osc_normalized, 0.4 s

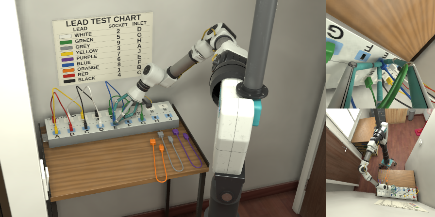R 491 -584 884, 55 21 -81, 69 43 58, 8, tips 0 -2 194, 13 9 198, -13 3 198. Base. Camera 100 1110 2116, 9 -83 -56, -99 -12 3

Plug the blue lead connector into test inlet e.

[0.011, -0.009, 0.067, 0.000, 0.000, 0.000, 0.70, 0.000, 0.000, 0.000, 0.000, 0.000, 0.000, 0.000, 0.000, 0.000, 0.000, 0.000, 0.000]
